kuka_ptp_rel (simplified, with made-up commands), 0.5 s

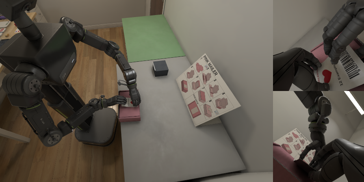R joints -1 29 -58 107 -91 -48 104, 424 -42 96, 83 16 -53, 51 16 85, 24, tips 13 19 104, 18 55 105, 3 55 105, -10 56 102, -24 58 92. L joints 44 23 -66 91 54 -54 -9, 487 -31 78, 2 -4 -100, -42 91 -4, 39, tips 12 -13 105, 17 -64 105, 3 -66 105, -10 -65 102, -23 -67 92. Torso joints 841. Base. Camera 582 -462 867, -9 55 -83, 99 13 -3

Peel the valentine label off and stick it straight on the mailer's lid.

R: PTP_REL {A1 -3.02, A2 1.63, A3 -0.07, A4 3.77, A5 1.55, A6 -0.58, A7 -2.65}
R: GRIP(26.6)
R: SET_thumb({thumb_x -0.6, thumb_y 1.0, thumb_z 0.2})
R: SET_index({index_x 0.0, index_y 1.9, index_z -0.1})
R: SET_middle({middle_x 0.0, middle_y 2.1, middle_z 0.4})
R: SET_ring({ring_x 0.8, ring_y 1.2, ring_z -0.6})
R: SET_little({little_x -0.1, little_y 2.5, little_z 0.1})
L: PTP_REL {A1 0.02, A2 -0.04, A3 0.00, A4 -0.08, A5 0.02, A6 0.01, A7 -0.04}
L: GRIP(35.3)
L: SET_middle({middle_x 0.1, middle_y 1.2, middle_z -0.1})
